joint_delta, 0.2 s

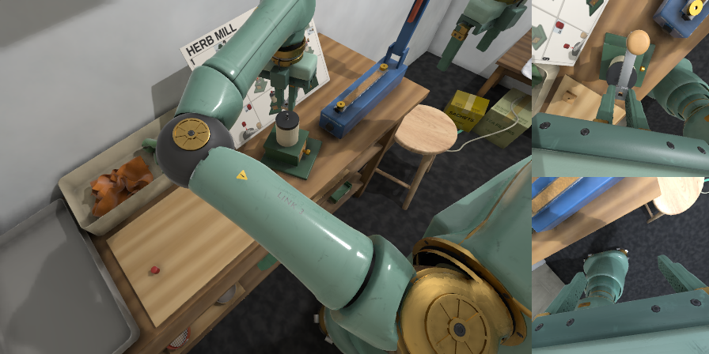R joints 137 55 -101 119 154 -118 103, 424 -239 245, 0 0 -100, 0 -100 0, 110. L joints 120 31 -95 90 142 -115 44, 546 145 203, 0 1 -100, -80 -60 0, 17. Torso joints 229. Base. Camera 158 376 641, 47 -19 -86, -48 -87 -7

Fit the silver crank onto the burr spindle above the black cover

R500501500500500500500500 L484495502503478517499484 B500500500
